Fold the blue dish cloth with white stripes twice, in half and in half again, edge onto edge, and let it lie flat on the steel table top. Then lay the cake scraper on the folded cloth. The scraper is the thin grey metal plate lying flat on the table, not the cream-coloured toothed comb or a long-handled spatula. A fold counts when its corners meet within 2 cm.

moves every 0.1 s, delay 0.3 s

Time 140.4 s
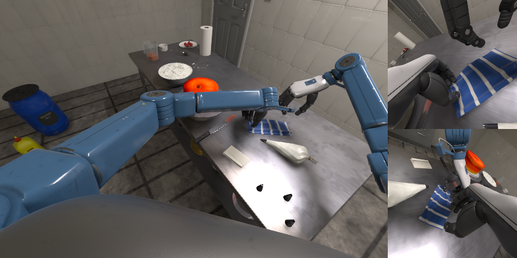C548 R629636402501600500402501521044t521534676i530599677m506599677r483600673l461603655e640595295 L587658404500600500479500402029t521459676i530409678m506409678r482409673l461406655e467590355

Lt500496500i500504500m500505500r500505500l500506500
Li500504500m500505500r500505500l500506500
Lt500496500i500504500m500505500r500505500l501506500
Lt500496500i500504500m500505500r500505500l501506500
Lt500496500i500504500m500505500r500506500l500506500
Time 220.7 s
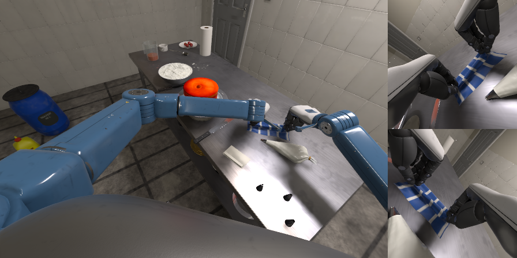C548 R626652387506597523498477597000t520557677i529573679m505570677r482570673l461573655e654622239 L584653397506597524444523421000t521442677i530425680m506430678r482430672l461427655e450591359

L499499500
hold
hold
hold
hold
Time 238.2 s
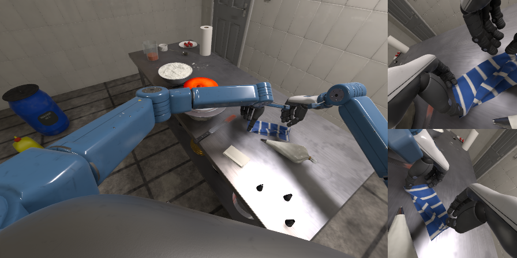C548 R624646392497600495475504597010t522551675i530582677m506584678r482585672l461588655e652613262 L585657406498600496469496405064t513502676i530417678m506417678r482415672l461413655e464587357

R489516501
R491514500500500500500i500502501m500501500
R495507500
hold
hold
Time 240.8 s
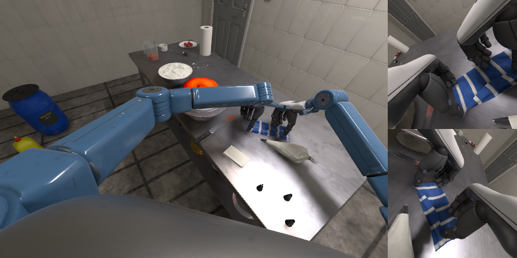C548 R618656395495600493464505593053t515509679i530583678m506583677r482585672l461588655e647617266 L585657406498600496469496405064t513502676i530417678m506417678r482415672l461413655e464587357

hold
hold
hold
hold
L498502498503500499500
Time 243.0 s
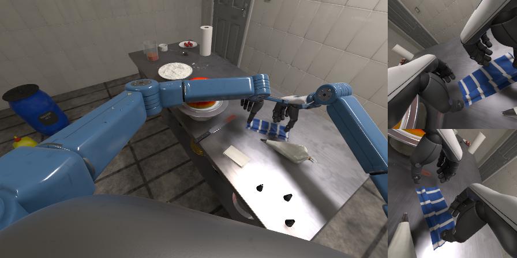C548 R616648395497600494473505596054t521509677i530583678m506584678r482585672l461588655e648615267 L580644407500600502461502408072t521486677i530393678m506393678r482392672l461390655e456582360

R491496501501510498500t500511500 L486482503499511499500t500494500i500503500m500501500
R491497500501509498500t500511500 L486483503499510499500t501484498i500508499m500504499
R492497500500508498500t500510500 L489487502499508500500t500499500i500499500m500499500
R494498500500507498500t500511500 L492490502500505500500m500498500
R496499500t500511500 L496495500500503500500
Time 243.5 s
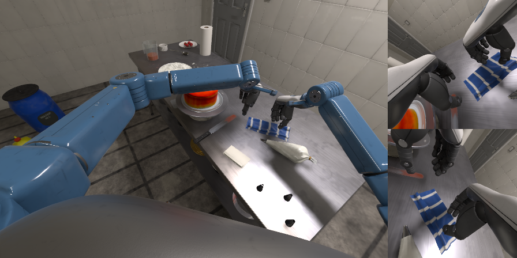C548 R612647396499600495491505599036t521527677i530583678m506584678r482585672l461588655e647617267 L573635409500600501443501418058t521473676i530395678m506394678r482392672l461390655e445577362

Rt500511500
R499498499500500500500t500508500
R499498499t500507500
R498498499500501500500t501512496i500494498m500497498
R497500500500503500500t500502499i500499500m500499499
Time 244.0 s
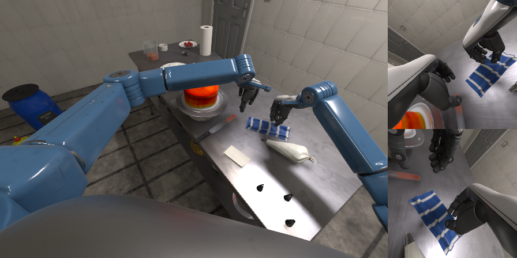C548 R611647396500600495499505600018t522544677i530583678m506584678r482585672l461588655e645618268 L571632409500600501437500422059t521474677i530393678m506393678r482392672l461390655e440575363

R497501501501506500500i500502500
R497502501501509499500t499496502i500504501m500501501
R497503500501510499500m500501501 L499498499
R496503500501509500500
R496503500501509500500
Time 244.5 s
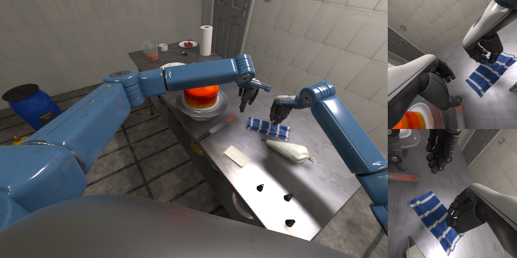C548 R610647397499600495506505600012t522550676i530583677m506583677r482585672l461588655e644619269 L571632409500600500438500422059t521474677i530393678m506393678r482392672l461390655e440575363

R497502501500509499500
R497503501500509499500
R496504501501508499500
R496507500501507499500
R497511500500505499500
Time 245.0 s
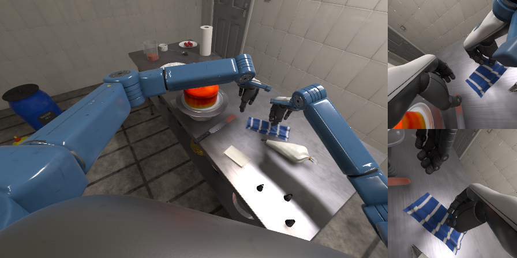C548 R609650397499600496523504597013t521549677i530584678m506584678r482585672l461588655e641622269 L571632409500600500438500422059t521474677i530393678m506393678r482392672l461390655e440575363

R497513500
R497509500500501500500
hold
hold
hold
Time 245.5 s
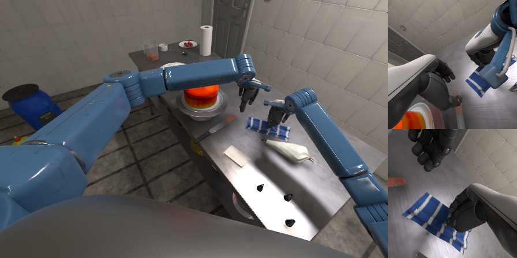C548 R608655398499600497532503595013t521549677i530584678m506584678r482585672l461588655e638625270 L571632409500600500438500422059t521474677i530393678m506393678r482392672l461390655e441575363

hold
R499499499
R499500499
R499501499
R499502499
hold
R499501499
R499501499
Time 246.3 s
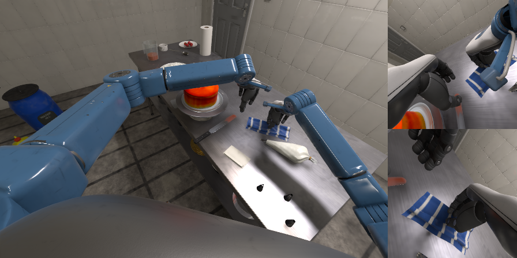C548 R608656398499600497533503594013t521549677i530584678m506584678r482585672l461588655e638626270 L571632409500600500438500422059t521474677i530393678m506393678r482392672l461390655e441575363

hold
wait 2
Rt498481500
Rt496471502
Rt493462502
Rt495474501
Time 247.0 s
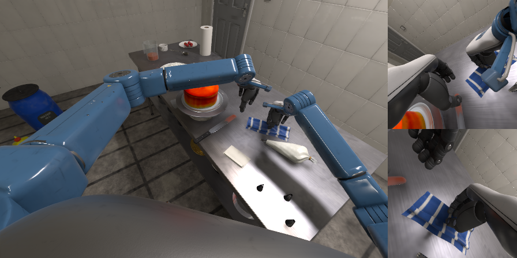C548 R608657398499600498533503595014t521548677i530584678m506583678r482585672l461588655e638626269 L571632410500600500438500422059t521474677i530393678m506393678r482392672l461390655e441575363

Rt496478499
Rt497480497
Rt497481496
Rt498487497
hold
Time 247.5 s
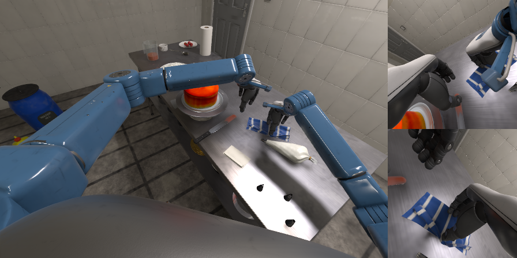C548 R608657398499600498533503594060t514502678i529583678m506583678r482585672l461588655e638626269 L571632409500600500438500422059t521474677i530393678m506393678r482392672l461390655e441575363

hold
hold
hold
R498502498505500498500
R498502496509500496500
R498502496507500497500i501501501m500501500
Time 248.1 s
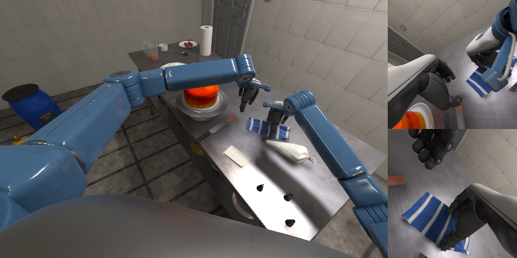C548 R608657398499600498533503595076t511486675i529583678m506583678r482585672l461588655e638626269 L571632409500600500438500422059t521474677i530393678m506393678r482392672l461390655e441575363

R499502498503500499500
R499503499
R499501499
R499493499
R501484499
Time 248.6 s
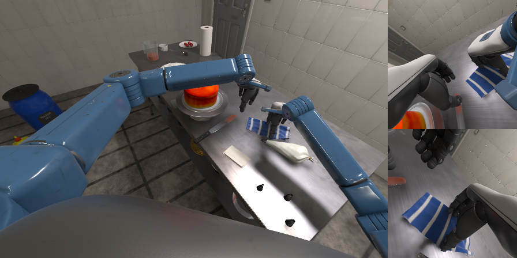C548 R608657398502600506533494594077t511485674i530584679m506584678r482585672l461588655e639628265 L571632410500600500438500422059t521474677i530393678m506393678r482392672l461390655e441575363

R508478499502500499500
R516478498502501499500
R524484499502502500500
R528491499502502500500
R532495499502502499500
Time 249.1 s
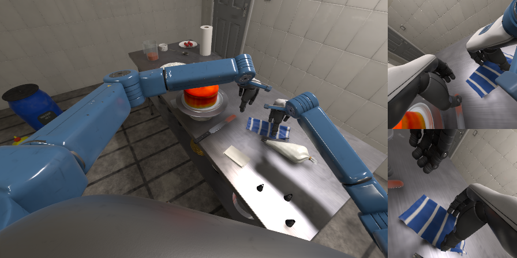C548 R610651398503600507533492594077t511485674i530584679m506584678r482585672l461588655e640627265 L571632409500600500438500422059t521474677i530393678m506393678r482392672l461390655e441575363

R531495499502502499500
R525500498502502499500
R517506496e505498492
R507511495e502501493
R501512495e500503495
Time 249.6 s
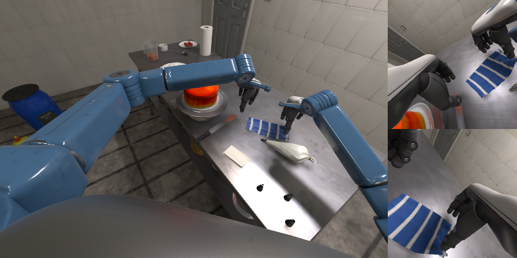C548 R626647398504599510536489593077t511485674i530584679m506584678r482585672l461588655e645623261 L571632409500600500438500422059t521474677i530393678m506393678r482392672l461390655e440575363

R498511495
R498508494
R498507493
R497506494
R498503496
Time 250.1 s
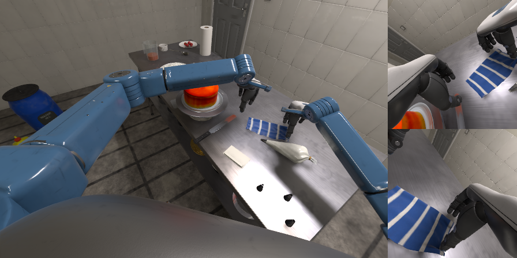C548 R629653396504599511537488592077t511485674i530584679m506584678r482585672l461588655e647624256 L571632409500600500438500422059t521474677i530393678m506393678r482392672l461390655e440575363

hold
hold
hold
hold
R499501499
R499502499
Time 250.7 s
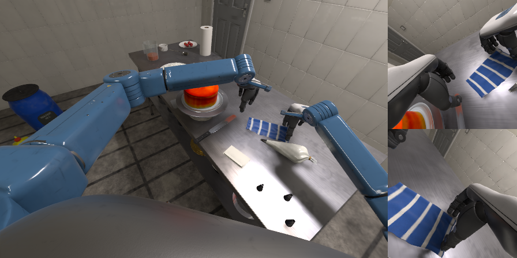C548 R629655394504599511537489592077t511486674i530584679m506584678r482585672l461588655e647625254 L571632410500600500438500422059t521474677i530393678m506393678r482392672l461390655e440575363

hold
R499502500
hold
R499503499
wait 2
R498492499t511507502i499515499m500515500r500515500l500515500 L495488501
R498481499t511511502 L492475503
R497474500502496499500t508512501 L487460505e493481503
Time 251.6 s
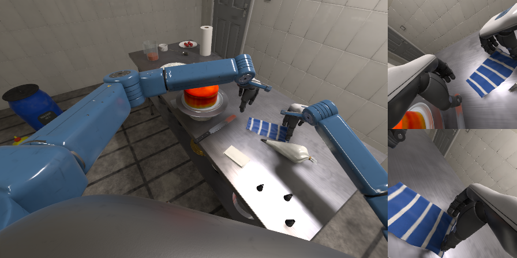C548 R629656394504599510537490592077t511485674i530584679m506584678r482585672l461588655e647625255 L571632410500600500438500422059t521474677i530393678m506393678r482392672l461390655e441575363

R495474499500492499500t502510500 L484452505e493474504
R493480499499489499500t500510500m500501500 L482447507e491473503
R493487500499487500500t500510500 L480449509e491476502
R493491501499486500500t500510500 L473456513499502500500e486481501
R493493501499485500500t500510500 L465464518499505500500e477487499
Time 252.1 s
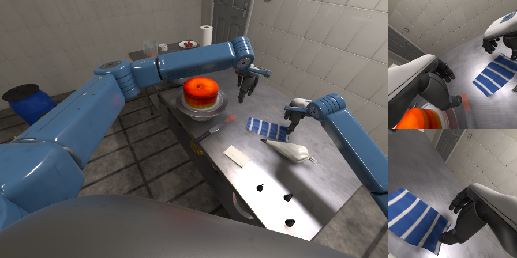C548 R627646394505599511529489595076t521501676i529599678m506599678r482600672l461602655e649621256 L566615412500600501438501422060t521474677i530393678m506393678r482392672l461390655e436568364

R493493501499485500500t500511500 L457477523499506500500e473493498
R492493501499484500500t500511500 L452489526499507500500e469499496
R492495501499484500500t500511500 L450497527500508500500
R492495501499484500500t500511500 L450498528500508500500
R492495501499484500500t500507500 L451499526499508500500
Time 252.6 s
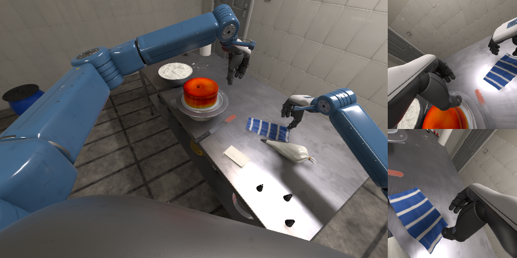C548 R624643395503600509503491600059t522518676i529599678m506599678r482600672l461602655e653616256 L549597421500600500432500426060t521474677i530393678m506393678r482392672l461390655e425558364

R492495501499484500500t500506500 L451500526499508500500
R492495501499484500500t500502500 L451499526500508500500e481503495
R492495501499484500500t500508499i500496500m500498500 L451499527500508500500e482501494
R492495501499484500500t499502500i500500501m500501500 L450499527500507500500
R492495501499484500500t500505500i500499500m500499500 L451499527500507500500
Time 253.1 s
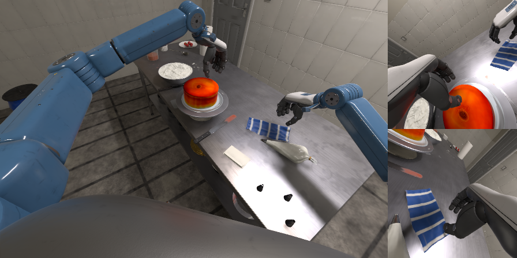C548 R620641395502600508473493596046t522531677i529599678m506599678r482600672l461602655e655612258 L524597436500600500422500438060t521474677i530393678m506393678r482392672l461390655e409561361

R491496500498484500500t500498500i500502500m500501500 L451499526500508500500
R492495501498484500500t500498500 L452500526500508500500
R493495501498484500500 L452503526500507500500
R492495501499484500500 L455508524500507500500e505499502
R491495501499484500500 L461518521500505501500
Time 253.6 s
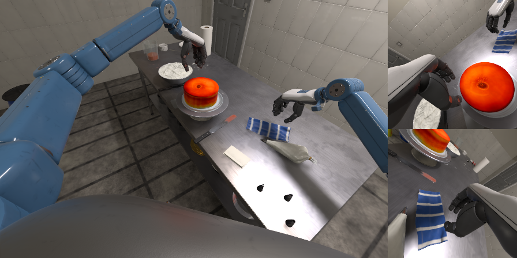C548 R616639396501600506446495584042t522535676i529598678m506599678r482600672l461602655e654609264 L499597451501600500413501451060t521474677i530393678m506393678r482392672l461390655e400561358

R492495501498484500500 L468528517500504501500
R493496500498485499500 L478537511
R492496501498485499500 L485541507
R493495501498485499500 L489543504
R493494501499485500500 L490541503
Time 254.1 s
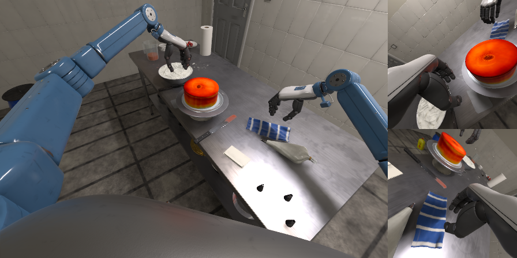C548 R612637397500600504423498564044t521534676i529599678m506599678r482600672l461602655e651606272 L478607462501600499408501460060t521474677i530393678m506393678r482392672l461390655e400564358

R494496500499488500500 L492533503
R496497500499492500500 L495524502e509508501
R498498499499496500500 L498512500
hold
hold
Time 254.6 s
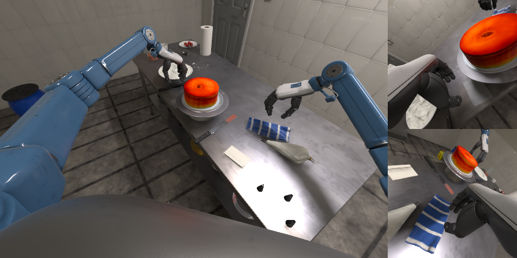C548 R609636397500600502410499543044t521534676i529599678m506599678r482600672l461602655e647603281 L473628465501600499408500460060t521474677i530393678m506393678r482392672l461390655e400574356

R500499499500500500500 L500498498
R500499499
hold
hold
R501499499 L501499498
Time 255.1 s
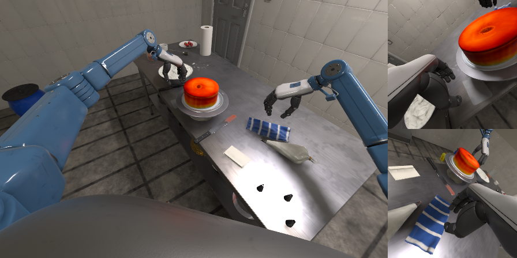C548 R609636398500600501409500541044t521534676i529599678m506599678r482600672l461602655e646602283 L473630465500600500408500460060t521474677i530393678m506393678r482392672l461390655e400574356

L502499498
R501499499
hold
hold
hold
R498507495
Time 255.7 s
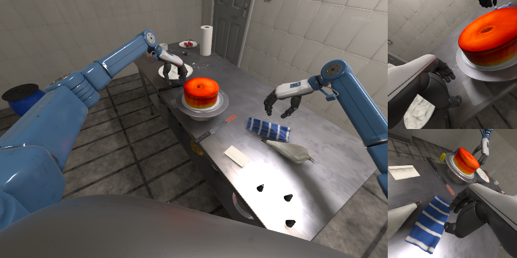C548 R609636397500600501409500541044t521534676i529599678m506599678r482600672l461602655e646602283 L473630465500600500408500460060t521474677i530393678m506393678r482392672l461390655e400574356

R497516492 L500498498
R496526490499499500500
R495529490
R495529491
R496526492
R498521495
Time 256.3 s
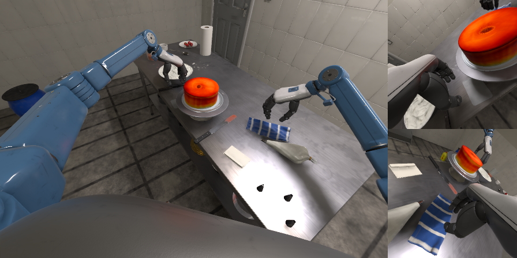C548 R608642395500600501408500540044t521534676i529599678m506599678r482600672l461602655e646605280 L473630465500600500408500460060t521474677i530393678m506393678r482392672l461390655e400574356

R499517497
R500508498
hold
R500499499
hold
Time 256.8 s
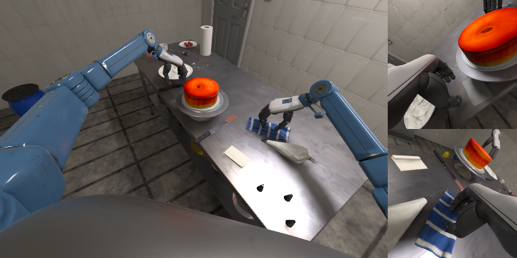C548 R606655393500600500408500540044t521534676i529599678m506599678r482600672l461602655e645611276 L473630465500600500408500460060t521474677i530393678m506393678r482392672l461390655e400574356

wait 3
R499501499
R499502499
R500503499
R501503499
hold
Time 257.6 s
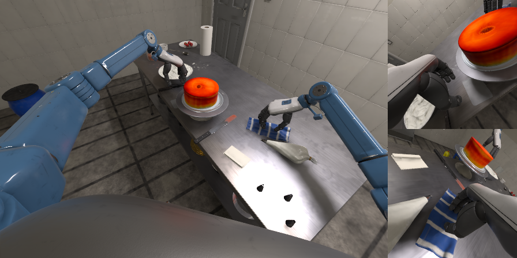C548 R606656392500600500408500540044t521534676i529599678m506599678r482600672l461602655e645612276 L473630465500600500408500460060t521474677i530393678m506393678r482392672l461390655e400574356

Ri501501500
hold
R500503498t500500501
Ri500501501
hold
hold
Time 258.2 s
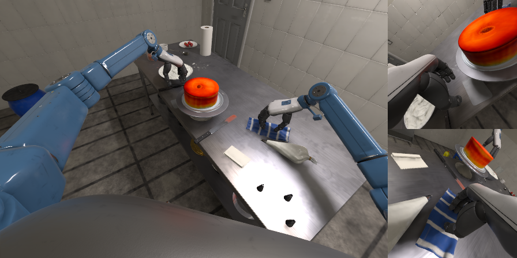C548 R606657393500600501408500540044t522534676i530599678m506599678r482600672l461602655e645612276 L473630466500600500408500460060t521474677i530393678m506393678r482392672l461390655e400574356

Rt500504500i500498500m500497500r500497500l500497500
R500503499t500506500i500495500m500495500r500496500l500495500
Rt500507499i500494500r500496500l500495500
Rt500506499i500495500m500495500r500496500l500495500
R501502498t500505500i500495500m500495500r500496500l500494500
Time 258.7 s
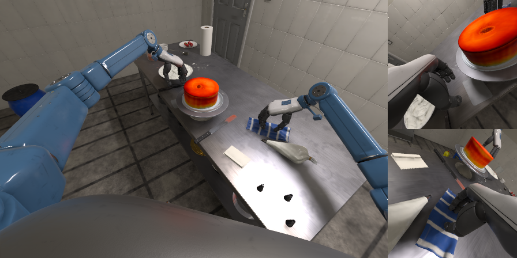C548 R606657393500600501408500540041t521535677i530597678m506597678r482598672l461601655e645612276 L473630466500600500408500460060t521474677i530393678m506393678r482392672l461390655e401574356

R501502498i500495500m500495500r500496500l500494500
Rt500503500i500495500m500495500r500496500l500494500
R500503498t500505500i500495500m500495500r500496500l500494500
Ri500495500m500495500r500496500l500494500
Rt500505500i500495500m500495500r500496500l500494500
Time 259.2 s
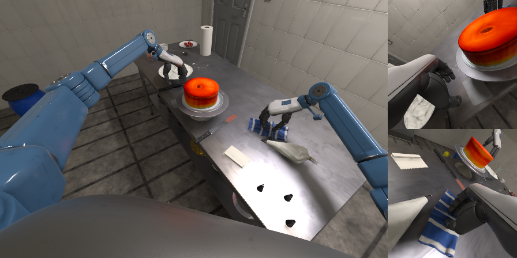C548 R606657393500600501408500540024t521543677i530588678m506589678r482591672l461591655e645612276 L473630465500600500408500460060t521474677i530393678m506393678r482392672l461390655e400574356

Rt500505500i500495500m500495500r500496500l500494500
Rt500505500i500495500m500495500r500496500l501494500
Rt500505500i500495500m500495500r500496500l501494500
Rt500505500i500495500m500495500r500496500l500494499
Rt500505500i500495500m500495500r500496500l500495499
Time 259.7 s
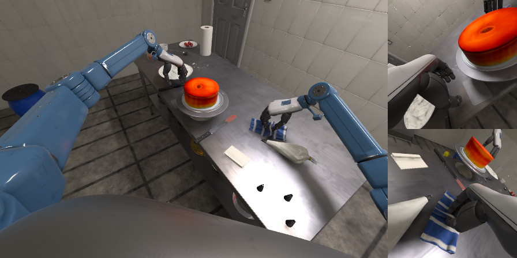C548 R606657393500600501408500540009t521550677i530580678m506581678r482585672l460581656e645612276 L473630466500600500408500460060t521474677i530393678m506393678r482392672l461390655e400574356

Rt500506500i500495500m500495500r500496500
Rt500502499i500494499m500494499r500496500
R500502498t500505499i500497499m500499499r500495500
Rt501512497i499493498m500497499r500493500
R501503499t502519494i499490496m500496498r500494500
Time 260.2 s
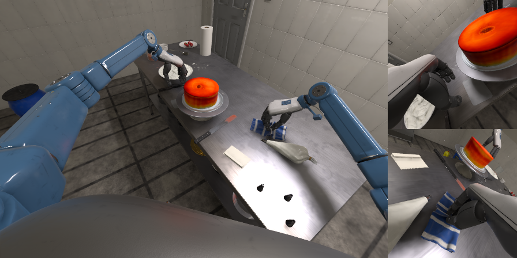C548 R606657393500600501408500540000t521554678i530574679m506574679r482578672l461573655e645612276 L473630466500600500408500460060t521474677i530393678m506393678r482392672l461390655e400574356

Rt502522492i499488495m501494497
Rt502522492i499487495
hold
R500502498
hold
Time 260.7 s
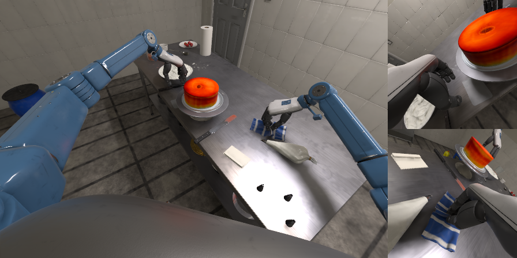C548 R606657393500600501408500540000t521556677i530574679m506573678r482570672l461573655e645612277 L473630466500600500408500460060t521474677i530393678m506393678r482392672l461390655e400574356

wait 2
R500496499
R500493498
R500489499
R500487498
R500485499
R500488499
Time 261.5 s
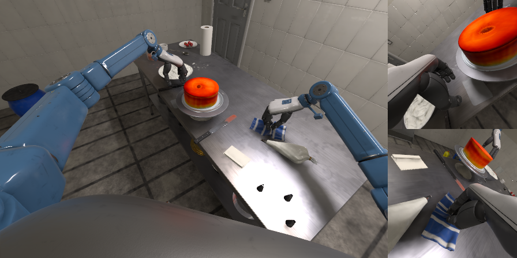C548 R606655392500600500408500540000t521556677i531574679m506573678r482570672l461573655e645611276 L473630465500600499408500460060t521474677i530393678m506393678r482392672l461390655e400574356

R499492499
hold
hold
hold
R500499499
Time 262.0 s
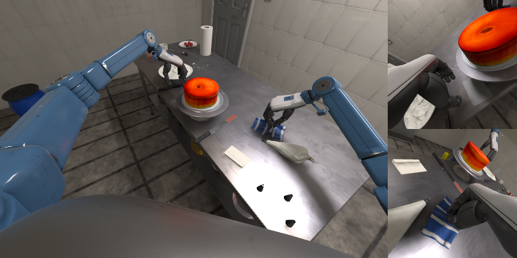C548 R606650392500600500408500540000t521556677i531574679m506573678r482570672l461573655e646610277 L473630465500600500408500460060t521474677i530393678m506393678r482392672l461390655e400574356

R501492499
R504481499
R507470498500500499500
R511464497499500499500
R517464497498500497500
R525469497496500494500
R528477496495500493500
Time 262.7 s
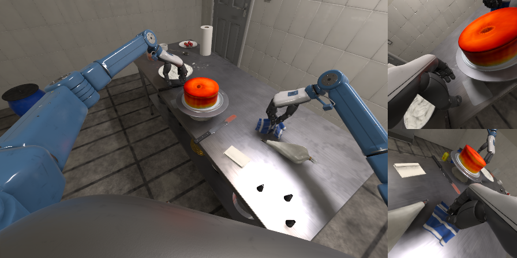C548 R608642392501600500408501540000t521556677i531574679m506573678r482570672l461573655e647607277 L473630465500600499408500460060t521474677i530393678m506393678r482392672l461390655e400574356

R526484496495500493500
R518491497496500495500
R508495498
R501498499
R499499499500500499500
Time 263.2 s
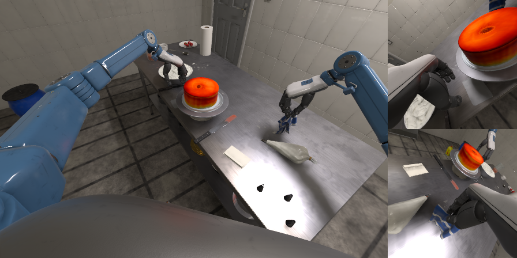C548 R621629390511599494409512539000t521556677i531574679m506573678r482570672l461573655e650597281 L473630465500600500408500460060t521474677i530393678m506393678r482392672l461390655e400574356

R499499499
hold
hold
hold
hold
hold
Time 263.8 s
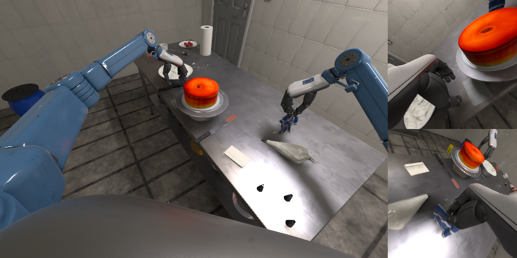C548 R622629390512599493409514539000t521556677i531574679m506573678r482570672l461573655e650595282 L473630465500600500408500460060t521474677i530393678m506393678r482392672l461390655e400574356

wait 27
R495503502498500497500
R490507505497500494500
R484510507496500491500
R482510509495500490500 L499499499
R476510513496500491500
R472511515497500493500
R469511516498499496500
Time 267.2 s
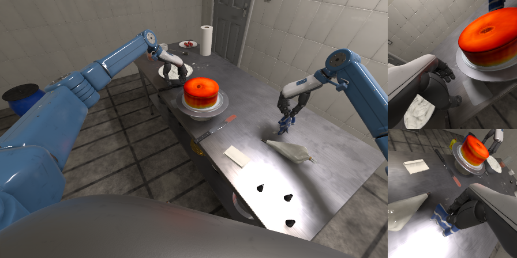C548 R620632392519597488410522539000t521556677i531574679m506573678r482570672l461573655e647595286 L473630465500600500408500460060t521474677i530393678m506393678r482392672l461390655e400574356

R469510517499500498500
R469511517500500499500
R471513517e476499520
R473516515
R475518514 L501498498
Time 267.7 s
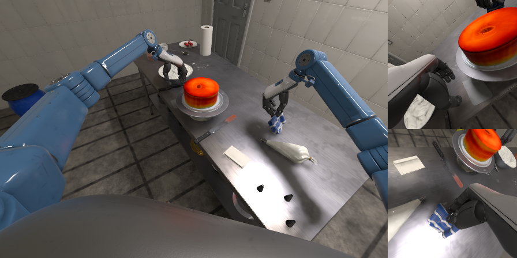C548 R606638400529594482413534537000t521556677i531574679m506573678r482570672l461573655e636594299 L473630465500600500408500460060t521474677i530393678m506393678r482392672l461390655e400574356

R478521512
R481521510
R485519507
R489516505
R495508502
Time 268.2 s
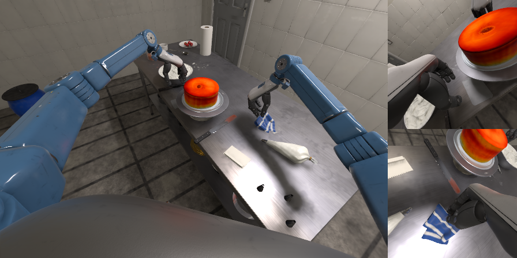C548 R592647409530594481414535536000t521556677i531574679m506573678r482570672l461573655e625595307 L473630465500600500408500460060t521474677i530393678m506393678r482392672l461390655e400574356

R499502500
hold
R501499498501500500500
hold
hold
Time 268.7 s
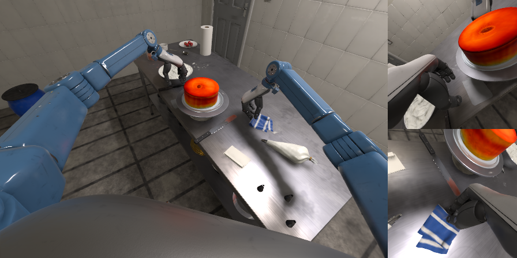C548 R587654412530594482414535536000t521556677i531574679m506573678r482570672l461573655e620597309 L473630465500600500408500460060t521474677i530393678m506393678r482392672l461390655e400574356

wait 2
R502499498t502521493i498487495
R503499497t501513495i499494497m500500498r500506501l499505501
R504498497t501497498i500512501m499511499r500510500l499514501
R503498497t500486500i499509498m500514500r500516500l500517500
Rt500482501i499516499m500516501r501511499
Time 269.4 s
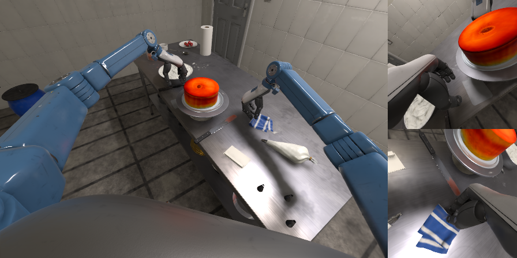C548 R588654412530594483414534537000t521556677i530575679m506573678r482570672l461573655e621598308 L473630465500600499408500460060t521474677i530393678m506393678r482392672l461390655e400574356

R501499499t500488501i500510499m500509501r500512500l501509500
R503499505501502500500t500496500
R505499511502504501500
R508499514503505502500l500501500
R510499513504505502500
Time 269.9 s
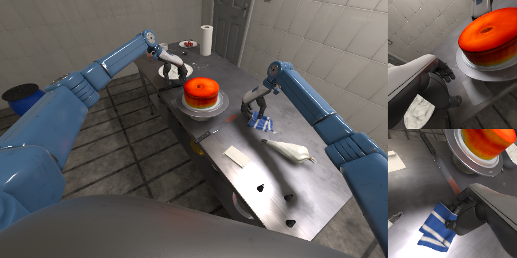C548 R589654412530594483414534537030t521541677i530592678m506592678r482590672l461594655e621598308 L473630465500600500408500460060t521474677i530393678m506393678r482392672l461390655e400574356

R511498511504504501500
R510498509503504501500
R506498506
hold
hold
